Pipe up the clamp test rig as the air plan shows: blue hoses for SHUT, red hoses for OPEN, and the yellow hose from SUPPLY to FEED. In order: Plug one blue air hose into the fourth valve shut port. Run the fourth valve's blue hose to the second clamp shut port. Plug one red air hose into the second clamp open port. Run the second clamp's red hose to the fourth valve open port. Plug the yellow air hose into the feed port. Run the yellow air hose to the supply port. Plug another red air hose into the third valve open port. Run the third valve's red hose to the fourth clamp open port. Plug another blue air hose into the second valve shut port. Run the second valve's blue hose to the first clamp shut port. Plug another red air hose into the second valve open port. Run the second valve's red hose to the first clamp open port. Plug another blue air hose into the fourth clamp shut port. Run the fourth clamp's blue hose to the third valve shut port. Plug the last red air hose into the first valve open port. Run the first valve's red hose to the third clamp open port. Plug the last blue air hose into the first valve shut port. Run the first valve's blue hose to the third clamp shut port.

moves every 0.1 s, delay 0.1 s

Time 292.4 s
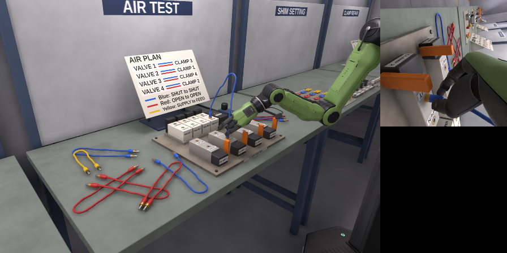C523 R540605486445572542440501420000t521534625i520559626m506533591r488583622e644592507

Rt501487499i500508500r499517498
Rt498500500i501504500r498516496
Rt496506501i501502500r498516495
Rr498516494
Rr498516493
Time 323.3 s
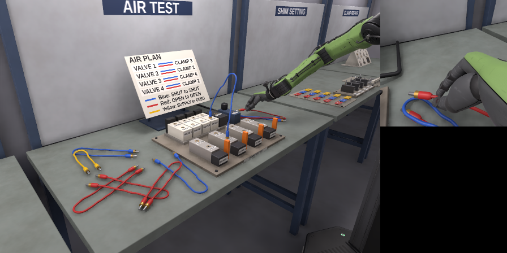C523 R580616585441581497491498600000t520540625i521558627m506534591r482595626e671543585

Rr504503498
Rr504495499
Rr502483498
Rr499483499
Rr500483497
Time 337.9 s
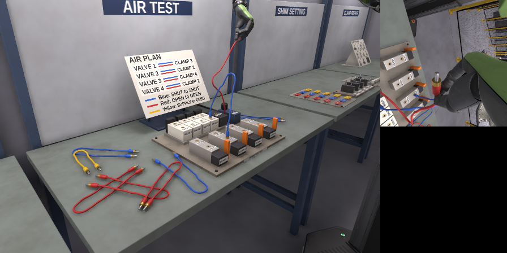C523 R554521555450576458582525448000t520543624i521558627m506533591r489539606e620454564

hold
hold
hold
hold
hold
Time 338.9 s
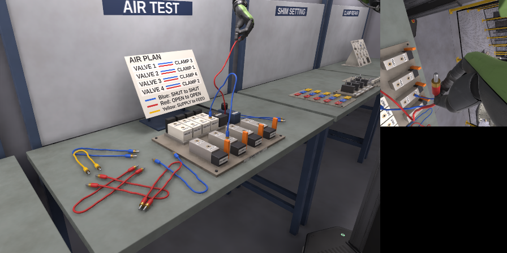C523 R554521555450576458582525448000t520543624i521558627m506533591r489539606e620454564

R500479500e499481499
R501476500e500479499
R501478499e499479499
R500484499e499482500
R500492500
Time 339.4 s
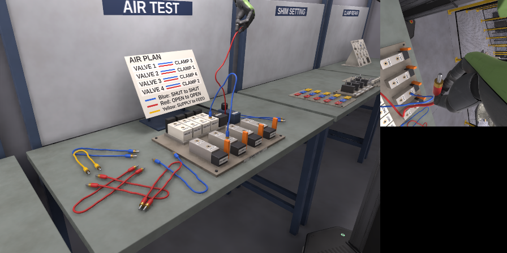C523 R554511555450576458582525448000t520543624i521558627m506533591r489539606e620445564

hold
R500500500t502505499
Rt503505499
Rt505505499
hold
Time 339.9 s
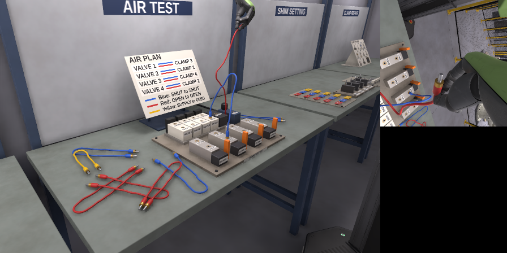C523 R553509556450576458582525448000t521544624i521558627m506533591r489539606e620443564

Rt499503499
Rt497503499
Rt496503498
hold
hold
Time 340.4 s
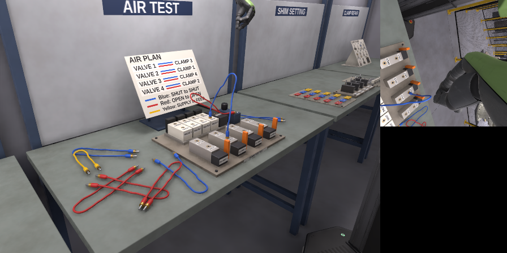C523 R554509555450576458582525448000t521546624i521557626m506533591r489539606e620443564

Rt499503499
hold
R501498499500499499500
R501497499500498499500
R501496499500497500500
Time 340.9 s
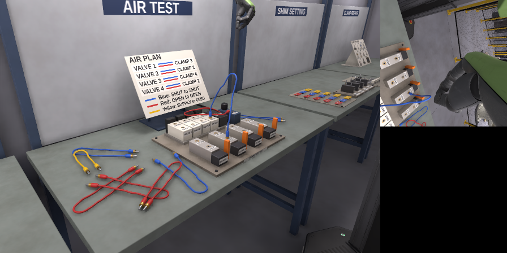C523 R554508555451576458582525448000t521546623i521557626m506533591r489539606e620442563

R502495498500496500500
R503494498500495499500
R503493497500494499500
R503492497500494499500
R503492497500494499500
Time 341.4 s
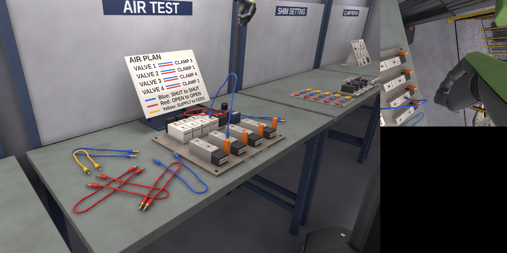C523 R555506554455577454586524455000t521546623i521557626m506533591r489539606e618442561

R502491498500493500500
R501491499500493501500
R499491499500494501500
R498491499501495502500
R496492500501495503500
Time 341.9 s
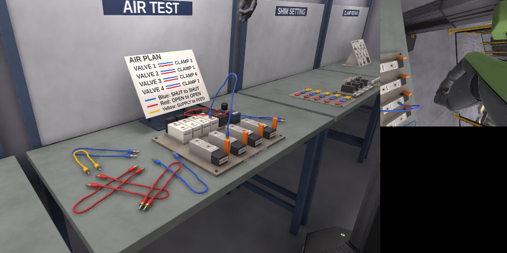C523 R556501553461576449591524466000t521546623i521557626m506533591r489539606e616441559

R495492500501494504500
R495492500502495504500
R495492500502495504500
R495492500502495504500
R495492500501495504500
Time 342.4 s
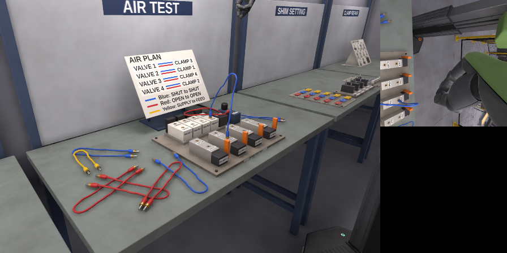C523 R553496553461575447592531476000t521546623i521557626m506533591r489539606e614441555

R495493500501495504500
R495493500502495504500
R495492500502495504500
R495492499501495504500
R495493499501495504500
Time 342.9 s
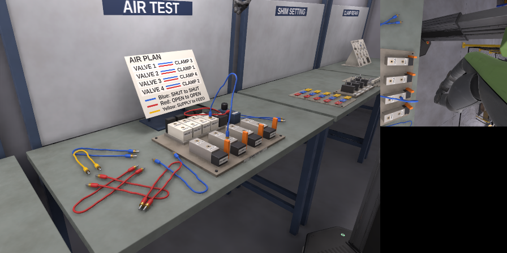C523 R550492554461574445591538486000t521546623i521557626m506533591r489539606e611442552

R495493500502495504500
R495493500502496504500
R495493499501496504500
R495493499501495504500
R495493499502495504500
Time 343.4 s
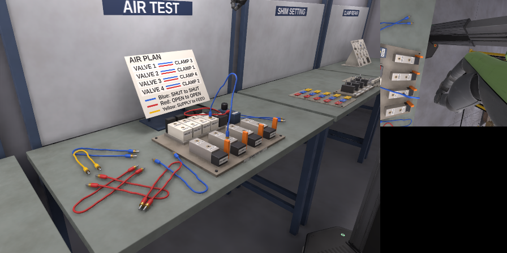C523 R547488553460572443589545495000t521546623i521557626m506533591r489539606e610442550

R494493499502495504500
R495493498501495505500
R495494499501495504500
R495493500501496504500
R495494499501496504500e498500497
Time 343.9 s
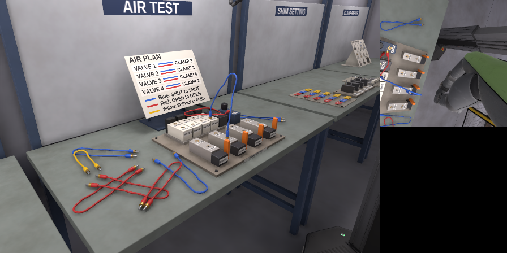C523 R545485553460570441585552505000t521546623i521557626m506533591r489539606e608443547

R495494499502495505500
R496494499502495504500
R495492498501496504500
R495494498501496504500
R496494499502495505500
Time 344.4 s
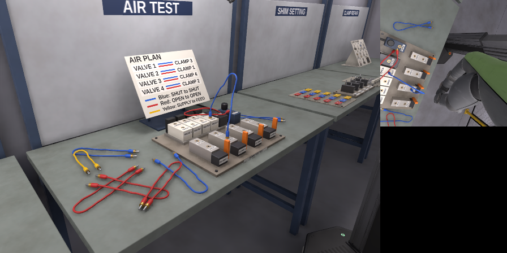C523 R542481552459569440580559513000t521546623i521557626m506533591r489539606e606444545

R496494499502495504500
R496494499502496504500
R495494498502496504500
R495494498502495505500
R496494498502495505500
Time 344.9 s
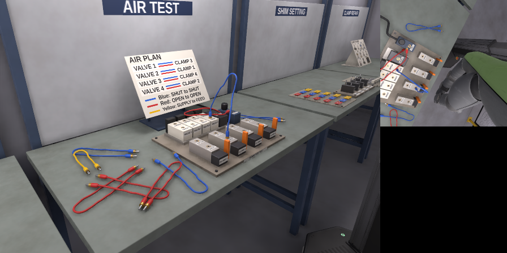C523 R540478552459567439573564522000t521546623i521557626m506533591r489539606e605445543

R497494499501496504500
R497494499501496504500
R496494499502496505500
R496495499502496504500
R497495498502496504500
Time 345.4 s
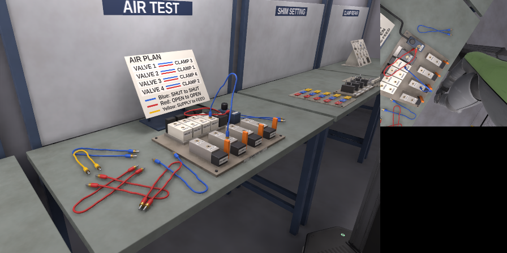C523 R537474551459566437565570530000t521546623i521557626m506533591r489539606e604446542

R497495498502497503500
R498496499501497503500
R498497499501497503500
R498497500
R499498500501499502500
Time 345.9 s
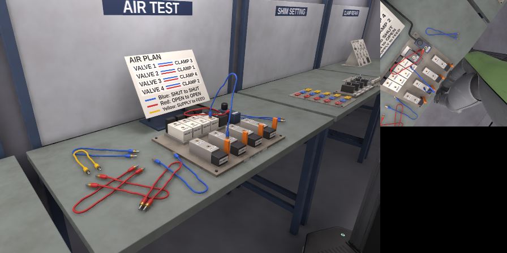C523 R536472550459565436559572536000t521546623i521557626m506533591r489539606e603447541

R499498500
hold
hold
hold
R500500499500499500500t499483501i500508500r500512508
Rr500513509
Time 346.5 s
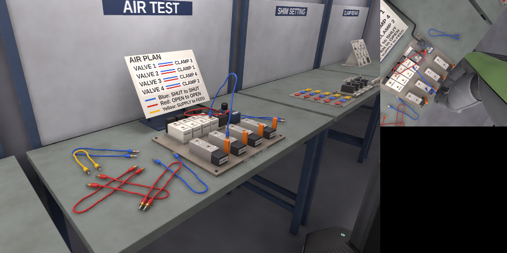C523 R535471550458565436557573537000t521546623i521557626m506533591r489539606e603447540

Rt499482501r499513508
Ri500506499r499514507
Ri500503499r500515506
Rr499515505
Rr499516504
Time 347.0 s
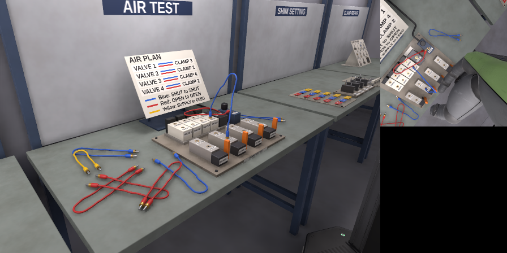C523 R535472550459565436557573538009t519526625i521567626m506533591r489561619e603447540

Rr498516503
Rr499517502
Rr499517500
Rr499517499
Rr499517498
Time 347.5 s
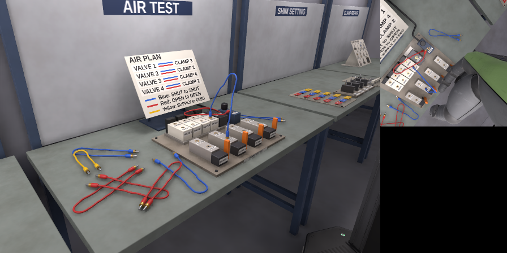C523 R535472550459565436557573538010t519526625i521567625m506533591r487587624e603447540

Rr499517497
R501500501499501500500r499517495
R502500503499502499500r499517494
R503501504498502499500r499516493
R503501505497502499500r498516492
